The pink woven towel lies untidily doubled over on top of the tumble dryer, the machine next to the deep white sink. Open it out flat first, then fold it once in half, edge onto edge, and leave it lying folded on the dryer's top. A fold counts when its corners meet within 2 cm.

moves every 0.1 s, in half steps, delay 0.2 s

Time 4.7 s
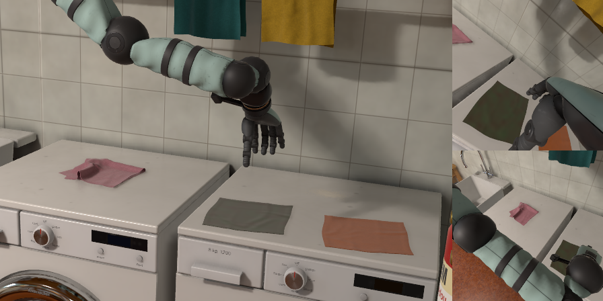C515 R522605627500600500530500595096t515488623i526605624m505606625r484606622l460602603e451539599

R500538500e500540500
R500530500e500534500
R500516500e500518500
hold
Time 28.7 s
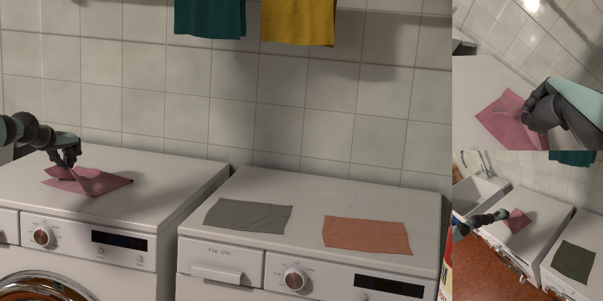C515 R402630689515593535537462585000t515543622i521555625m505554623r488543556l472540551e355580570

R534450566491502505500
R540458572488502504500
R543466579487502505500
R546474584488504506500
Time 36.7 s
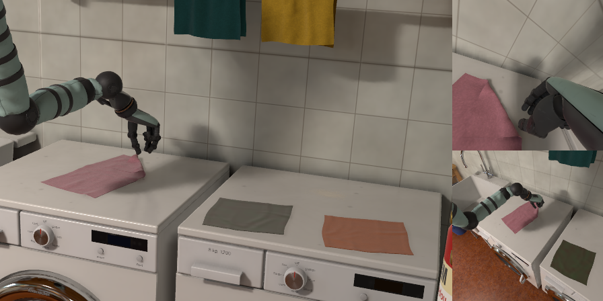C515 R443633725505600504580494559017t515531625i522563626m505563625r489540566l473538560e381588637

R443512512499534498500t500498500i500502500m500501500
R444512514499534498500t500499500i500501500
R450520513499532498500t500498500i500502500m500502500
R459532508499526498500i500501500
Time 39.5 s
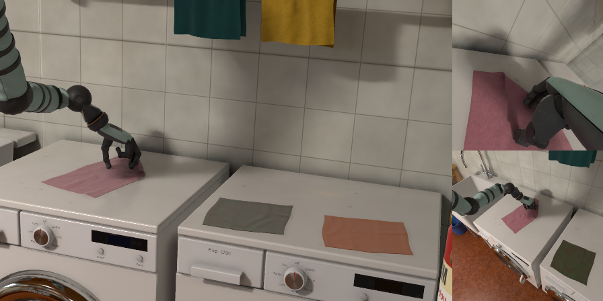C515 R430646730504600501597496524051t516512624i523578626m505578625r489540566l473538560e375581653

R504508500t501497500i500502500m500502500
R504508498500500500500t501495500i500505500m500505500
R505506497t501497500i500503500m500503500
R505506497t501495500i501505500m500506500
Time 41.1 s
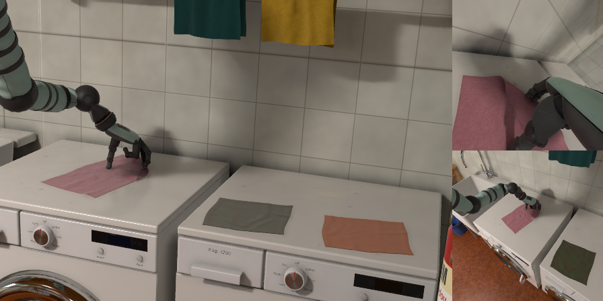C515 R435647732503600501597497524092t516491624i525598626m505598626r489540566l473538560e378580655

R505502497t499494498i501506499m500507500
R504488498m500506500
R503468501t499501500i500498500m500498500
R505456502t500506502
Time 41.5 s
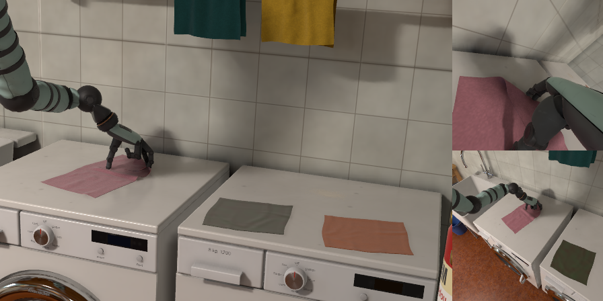C515 R436646731503600501597497524096t515485622i526605625m505606625r489540566l473538560e378580655

R513456500499498498500t500510503m500499500
R531464499501496497500t500512502i500499499m500498500
R546476498501494497500t500512501i500497499m500495500
R535488498t500512500i500495498m500491500
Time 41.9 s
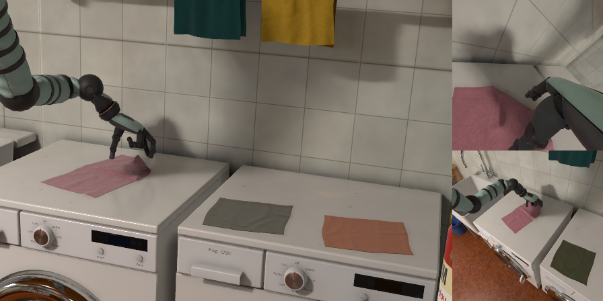C515 R440637732504600502597496526091t515494624i525597627m505603625r489540566l473538560e380579655

R512496501499498498500t500511500i500496498m500490500
R498500501t500511500i500495499m500489500
Rt500511500i499493500m500489500
Rt500511500i499491500m500489500
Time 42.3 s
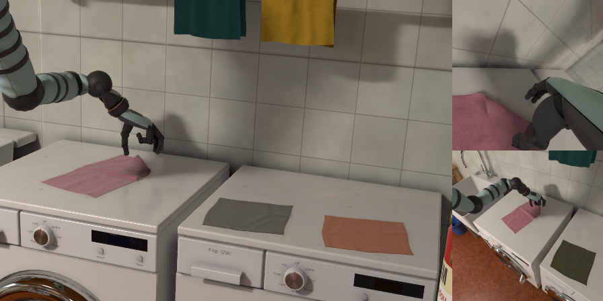C515 R444635731505600501596495528064t515510624i524590625m505589625r489540566l473538560e381579655

Rt500510500i499490500m500489500
Rt500509500i499489500m500489500
Rt500509500i499489500m500489500
Rt500509500i499489500m500489500
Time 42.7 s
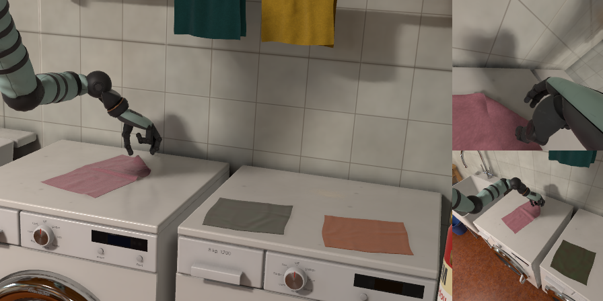C515 R444635731505600501596494528042t515521625i523579625m505577625r489540566l473538560e381579655

Rt500510500i499489500m500489500
Rt500509500i499489500m500489500
Rt500503500i499494500m500495500
Rt500503500i499494500m500495500
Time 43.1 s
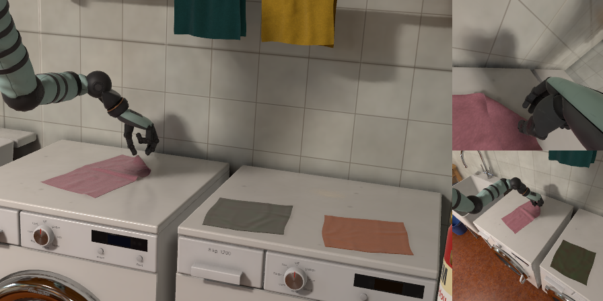C515 R444635731505600501596494528017t515532625i522565626m505563625r489540566l473538560e381579655

Rt500503499i500498499m500498499r500500499
R480502492502496499500t500501500i500498500m500498500
R450504481502490495500i500499500
R441520474502490495500
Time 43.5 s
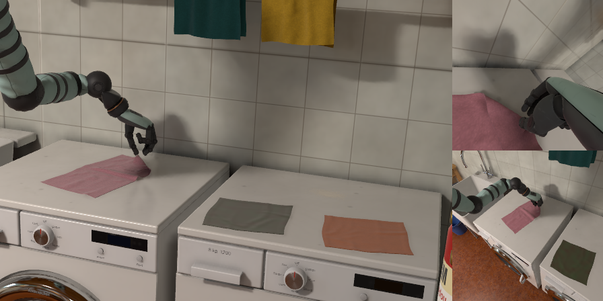C515 R443635731506600502596494529009t515536624i522560625m505559625r489540566l473538560e380580653

R458536484502494495500
R477542491501496497500
R489538497
R500532500
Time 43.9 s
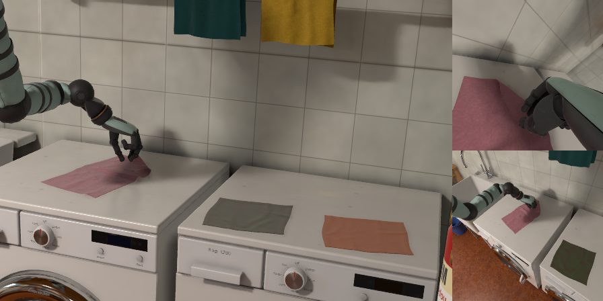C515 R433643727509600503593490534009t515535625i522559625m505559625r489540566l473538560e375585645

R503524501
R500514500
hold
hold
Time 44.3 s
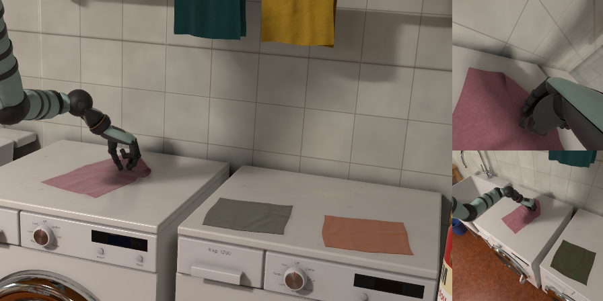C515 R433646727509600504593490534009t514535624i522559625m505559625r489540566l473538560e375585645

hold
R504508498t501496500i500502500m500503500
R506508499499500503500t501497500i500501500m500502500
R506508499497500504500t501493500i500504500m500505500
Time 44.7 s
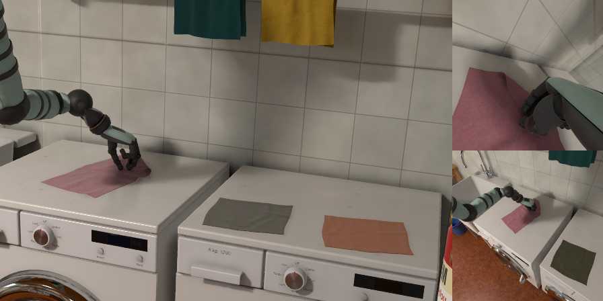C515 R433646728509600504593490534009t514535624i522559625m505559625r489540566l473538560e376585645

R506508499497500504500t501496501i500502500m500501500
R506506499t501493501i500505500m500504500
R506506499499500503500i500502500m500502500
R506508499t502492500i500505500m500505500
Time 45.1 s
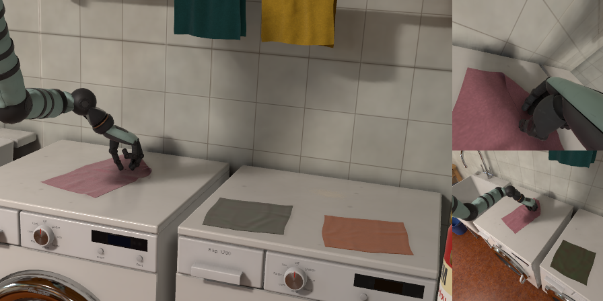C515 R434646728506600503594493535018t515530624i522563625m505563625r489540566l473538560e377585646

R506508499t502495500i500501500m500501500
R506508499498500501500t502493500i500504500m500504500
R506506499
R506506499t502492500i501506500m500506500
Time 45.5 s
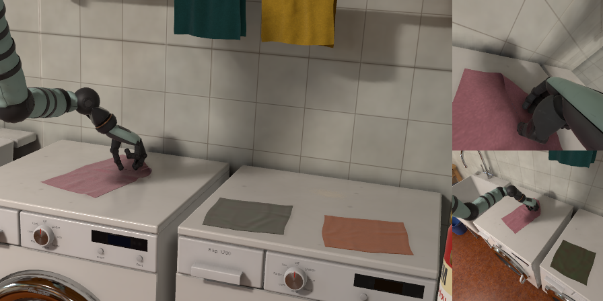C515 R436646728504600502594495535027t515524624i522567625m505566625r489540566l473538560e378584647

R504506500t501495500i500503500m500503500
R505506502t501493500i500505500m500505500
R504506500498500501500
R504506500t501492501i501506500m500506500
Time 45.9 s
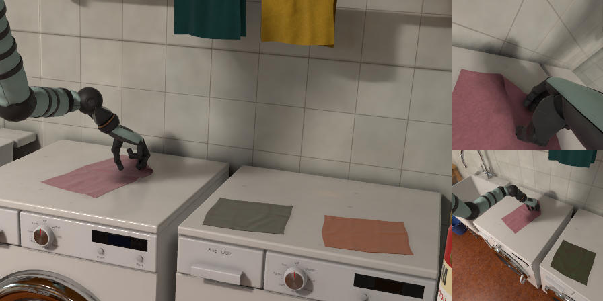C515 R438646729504600502594496535041t515517624i523573625m505573625r489540566l473538560e379584647

R505506502t501495501i500503500m500503500
R504506500t501492501i500505500m500505500
R504506500t501495500i500502500m500503500
R504506500t501493500i500505500m500505500
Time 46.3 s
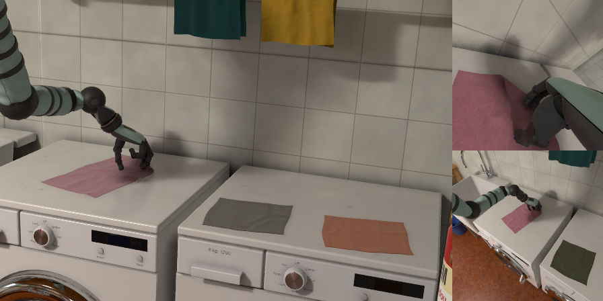C515 R439646730503600501594496535050t515512624i523577625m505577625r489540566l473538560e380583649

R504506500500500500500t501496500i500502500m500502500
R504506498t501494500i500505500m500505500
R504506498t501496500i500503500m500503500
R504506500t501494500i501505500m500506500
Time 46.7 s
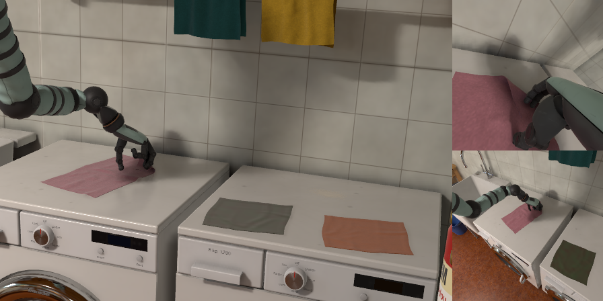C515 R440646730503600501594497535060t515507624i524581626m505581625r489540566l473538560e380583649

R504506500t501497500i500503500m500503500
R504506500t501495500i500505500m500505500
R504506500t501497500i500503500m500503500
R506506499t501495500i501505500m500505500
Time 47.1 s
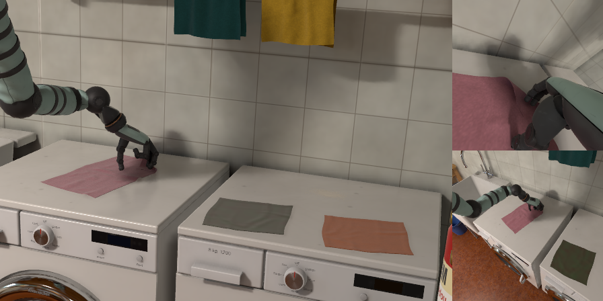C515 R441647731503600501594497535069t515502624i524586626m505587625r489540566l473538560e381582650

R506506499t501498500i500503500m500503500
R504506500500502500500t501496500i500505500m500507500
R504504500t501498500i500502500m500505500
R506504499t501496500i500505500m500509500
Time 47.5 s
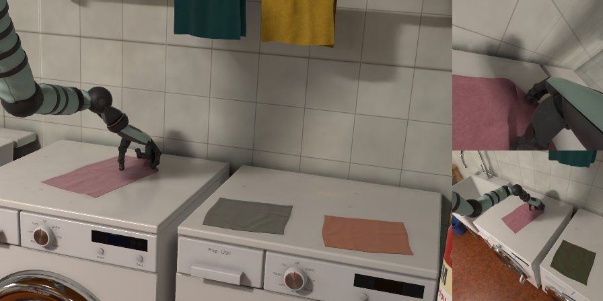C515 R443647731502600501594498535079t515497624i525591626m505591625r489540566l473538560e382582651

R506504499t501498500i500502500m500506500
R507504501t500497500i500505500m500509500
R505504502t500499501i500503500
R505504502t500498500i501505500m500509500
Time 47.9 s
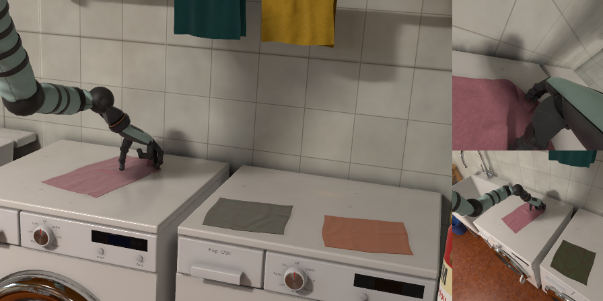C515 R444647731503600501594497534089t516493624i525596626m505598625r489540566l473538560e383581651

R506500499t501497499i501506499m500511499
R504486498t501497499i501507499m500507500
R502470499t500504501i500498500m500498500
R506456503500498500500m500492501
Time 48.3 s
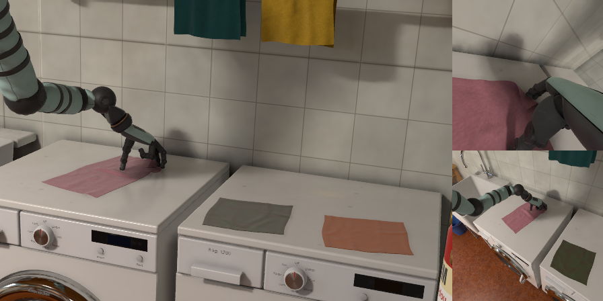C515 R445646731502600501594497534096t516489623i526604625m505610625r489540566l473538560e383581652

R515452503500498500500t499507501i500496500m500490500
R537458506501496497500t499507500i500498498m500490500
R548470506502494495500t499509500i500497498m500490500
R533486503t500510500i500496498m500490500
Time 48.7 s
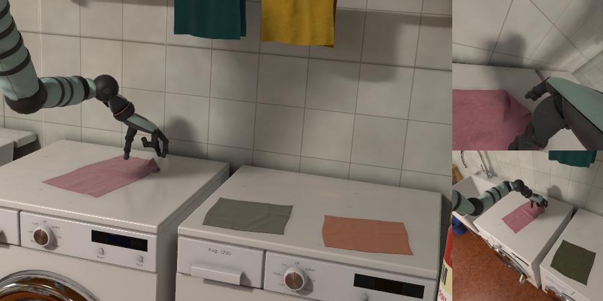C515 R449636732503600502593496536086t515497624i525596627m505599625r489540566l473538560e385580653

R510496502t500511500i499494499m500490500
Rt500511500i499492500m500489500
R500500500t500511500i499490500m500489500
Rt500511500i499490500m500489500
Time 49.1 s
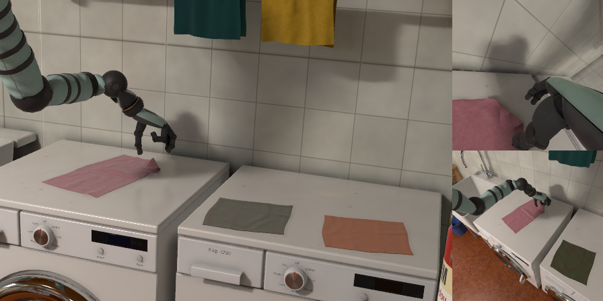C515 R454634733505600502593495537060t515511624i524587625m505584625r489540566l473538560e387579653

Rt500510500i499489500m500489500
Rt500509500i499489500m500489500
Rt500509500i499489500m500489500
Rt500509500i499489500m500489500
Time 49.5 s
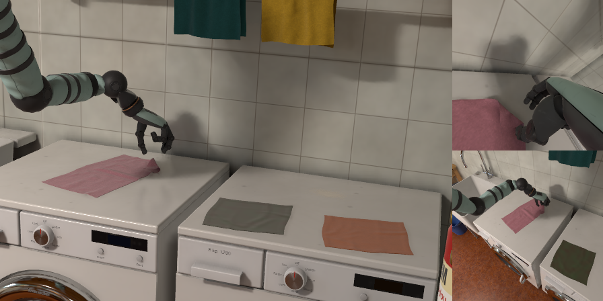C515 R454634733505600502593495537037t515522624i523575625m505572625r489540566l473538560e387579653

Rt500510500i499489500m500495500
Rt500504500i500495500m500495500
Rt500503500i500495500m500497500
Rt500502499i500498499m500498499
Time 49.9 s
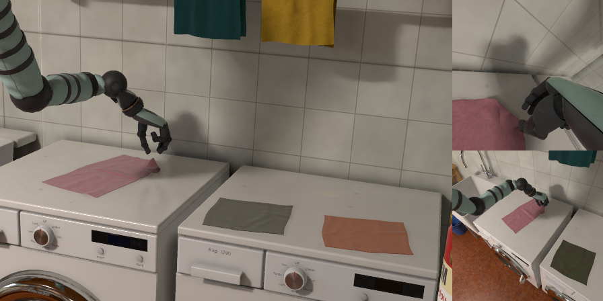C515 R454634733505600502593495537015t515532625i522562625m505563625r489540566l473538560e387579653

R491506500501502497500t500501500i500498500m500498500
R465520502503510492500m500499500
R450536504503516489500t500504499i500498500m500498500l500500499
R467546501t500501500l500499500
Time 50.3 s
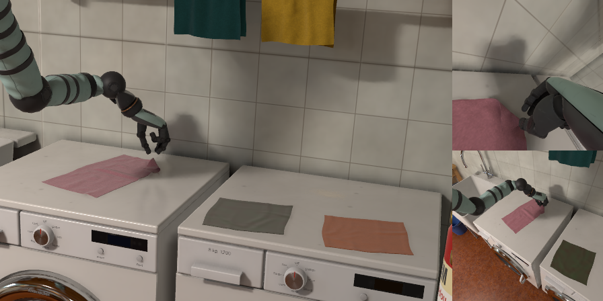C515 R450636733508600503594492534012t515533624i522560625m505560625r489540566l473538560e384580653

R493548499501504497500t500502500i500499500l500499500
R501538497500502500500t500504499i500498499m500498499r500500499l500500499
R498524501t500501500i500499500m500499500r500500501l500501500
R500512500t500502500m500499500r500500501
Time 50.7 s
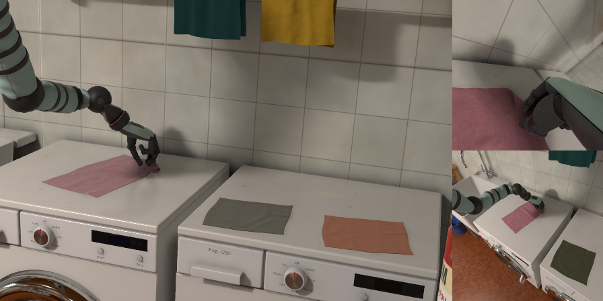C515 R446646733511599503595489529007t515536624i521558625m505558625r489540565l473537559e382579654

Rt501504499i500498500m500498500r500501499l500500499
Rt501508497i500495498m500496498r500500497l500500497
Rt501506498i500496499
Rt500501500i500499500m500499500r500500497l500500498
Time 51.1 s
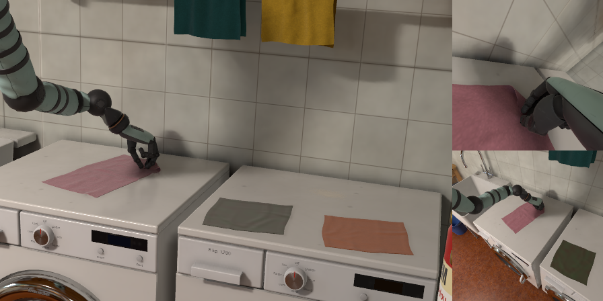C515 R446647733511599503595489529000t515542622i521556624m505555624r489540564l473538558e382579654

R502502499
R504502500499500503500t500495501i500503500m500503501r500500501l500500501
R507502501498500505500t500491502i501506501m500506501r500500504l500500503
R508502503498500505500t500488502i501508501m500508501
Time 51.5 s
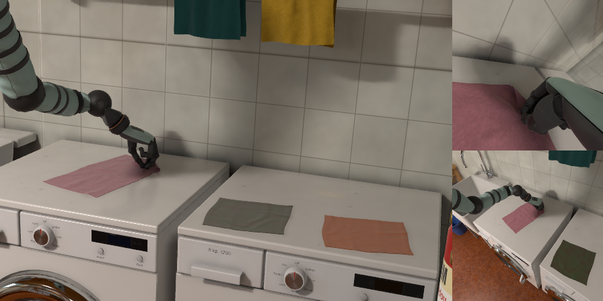C515 R447647733510599503595489529000t515542622i521555624m505555624r489540562l473538556e382579654

R507502501m500505501l500500502
R504504500499500503500t500487502i501507501m500505501l500500501
R504504500497500504500i500503500
R504504500t500486502i500505500m500506500
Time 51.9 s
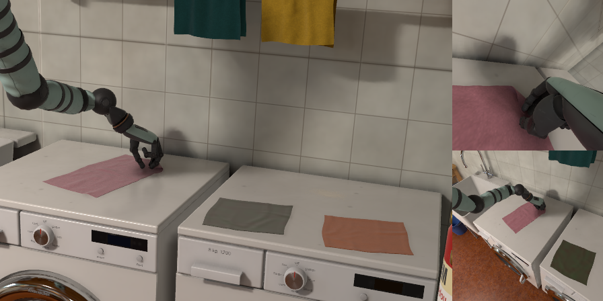C515 R449647734507600503595493529016t515533623i522564625m505563625r489540566l473538559e384578656

R504506500499500503500i500501500m500503500
R504506500t500487501i500504500m500505500
R504506500i500502500m500502500
R504506498498500501500t500487501i500505500m500505500
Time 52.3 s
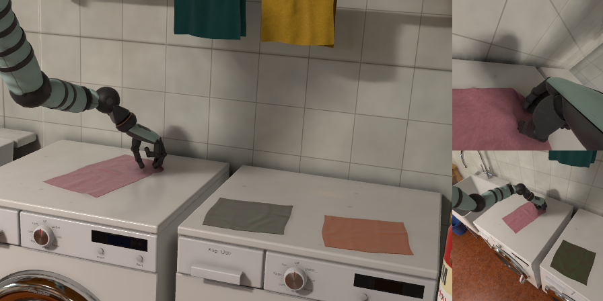C515 R450646735505600502595494529029t515524624i522568625m505568625r489540566l473538559e386577657

R504508498t500491501i500503500m500502500
R504508498498498501500t500489500i500505500m500505500
R503508496t500492500m500503500
R504508498500500500500t500490500i501506500m500506500
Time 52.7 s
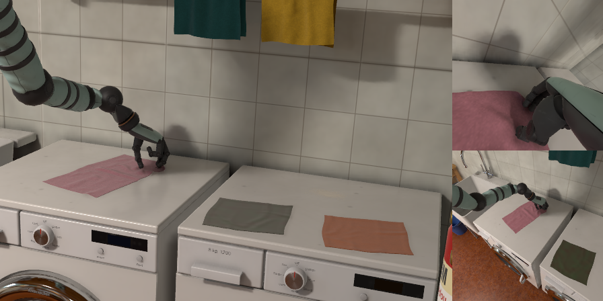C515 R451646735505600501595495530039t515518625i523572625m505572625r489540566l473538559e387576658

R504508498t500493500i500503500m500503500
R504508498498500501500t500491500i500505500m500505500
R504508498t500494500
R505506497500500500500t500491499i501506500m500506500
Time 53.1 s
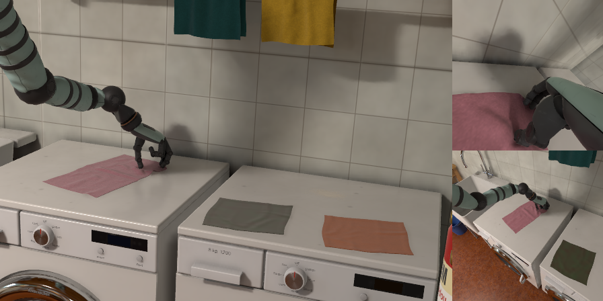C515 R453646736504600501595496530050t515512624i523577625m505577625r489540566l473538559e388575659

R504506495t501495500i500503500m500504500
R504506498t500493499i501506500m500506500
R504506500t500495500m500505500
R504506500t500494500i501506500m500507500
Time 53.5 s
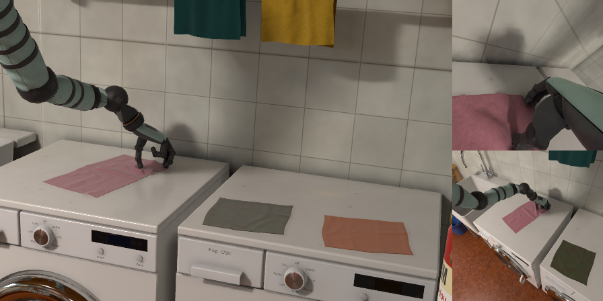C515 R454646736503600501596497529062t515505624i524583625m505583625r489540566l473538559e389574659

R504506500t500495500m500507500
R504506498t500494500i500504500m500508500
R504506498i500503500m500504500
R504504498t501495500i500504500m500502500
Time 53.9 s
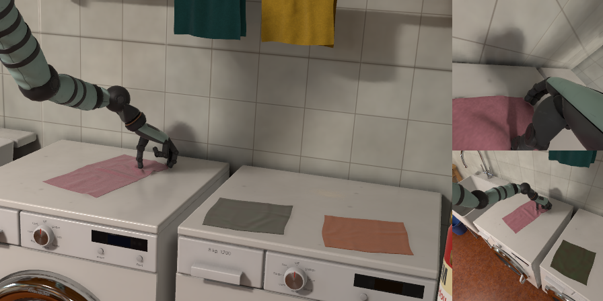C515 R455647736503600501596497529077t515499624i524589625m505592625r489540566l473538559e390574660

R506504499t501496500i500504500m500502500
R506504499500500500500t501496500i500505500m500503500
R504504498
Rt500500501
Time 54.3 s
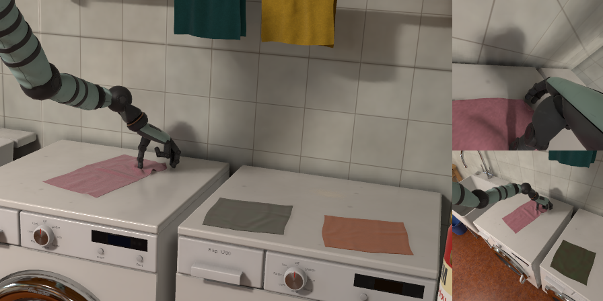C515 R457647737503600501595497530085t515494624i525594626m505594625r489540566l473538559e391573661

R499504498t500501500
Rt500502500
Rt500503500
Rt500504501
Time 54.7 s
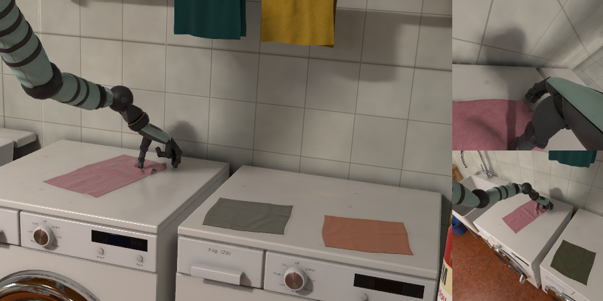C515 R457647737502600501596497529087t515493624i525596626m505596625r489540566l473538559e391573661

Rt500504501
Rt500505501
R499496498t500506501
R499482498t500506501
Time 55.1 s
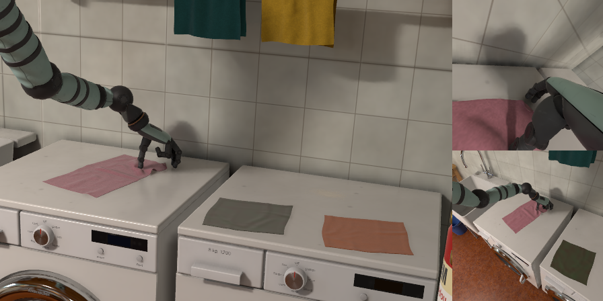C515 R457647737502600501596497529086t515495624i525596626m505596625r489540566l473538559e391573661

R501466497
R503456496t500499500
R501460493499494498500t500501500i500497500m500497500
R501470488501482497500t500505500i499493500m500493500
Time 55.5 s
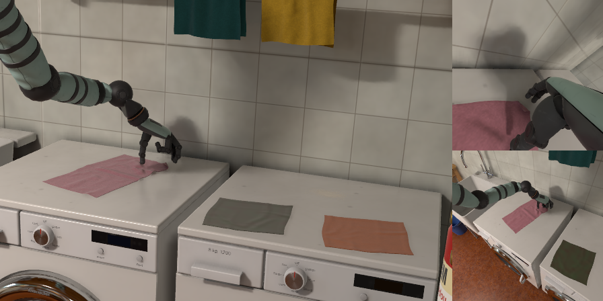C515 R457640736503600501596497529081t515499625i525596626m505596625r489540566l473538559e390574660

R501480481503472496500t500509500i499491500m500490500
R503484476502470495500t500509500i499490500m500489500
R501484477502470495500t500509500i499490500m500489500
R502484478503470496500t500509500i499489500m500489500
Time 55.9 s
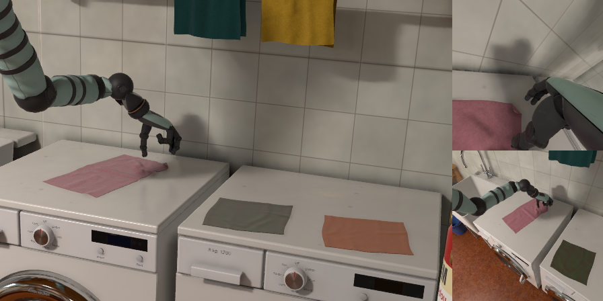C515 R457635732506600503588494546064t515507625i524586626m505586625r489540566l473538559e389581650

R501490481504476498500t500509500i499489500m500489500
R500494491t500509500i499489500m500489500
R499498498500498500500t500509500i499489500m500489500
R501500502t500510500i499494500m500494500
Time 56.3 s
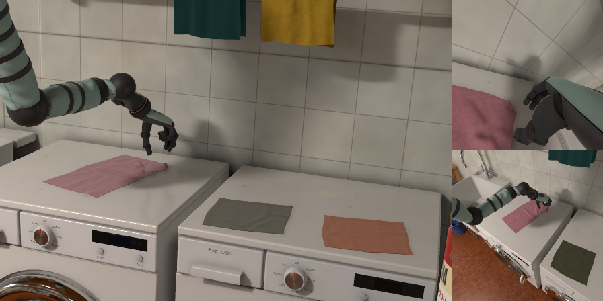C515 R458632729507600505579491560039t515518625i523572626m505572626r489540566l473538559e388585641

Rt500511500i499494500m500494500
Rt500503499i500497499m500497499
Rt500507498i499493499m500494499r500500498l500500499
R501502506502508499500t500503500i500497500m500497500r500500501l500500501
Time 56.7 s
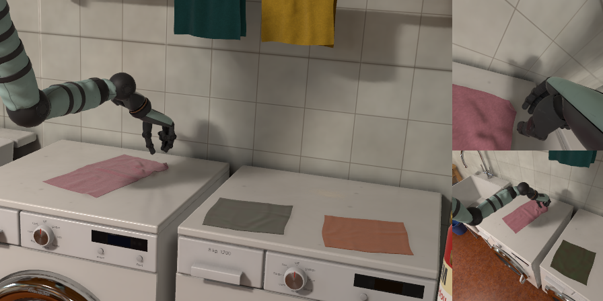C515 R458632729507600505579491560020t515528625i522563625m505563625r489540566l473538559e388585641

R499506516503520496500t500503500r500500501l500500501
R495508525502528495500t500502500i500498500m500498500l500500501
R496510527502532495500t500501500i500499500m500499500
R498510526502532495500t500505499i500497499m500497499r500500498l500500498
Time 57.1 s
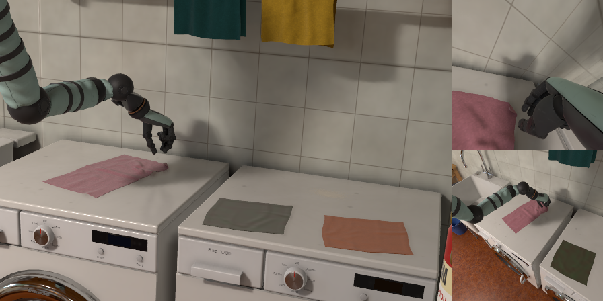C515 R457634733510599505588488546012t515532624i522560625m505559625r489540566l473538560e387583646

R499508523502532495500t500502500i500498500m500498500r500499500l500500499
R498516522500528496500t500504500i500496500m500496500
R497528520501522497500m500496501r500500501l500500501
R498536513501514497500t500503500i500496500m500495500
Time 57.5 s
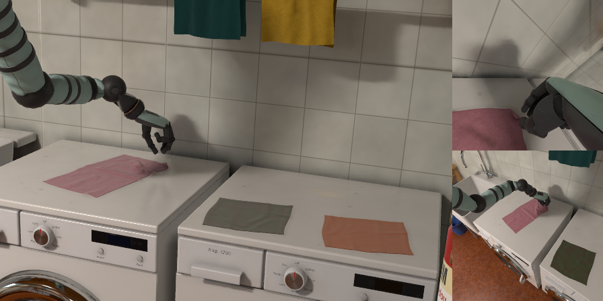C515 R457636737514599504595485527007t515535624i521557625m505557625r489539566l473538559e387575659

R498542505t500504500i500495500m500495500
R500538500500502500500
R502530499t500504500i500497500
R501518502t500504500i500498500m500499500
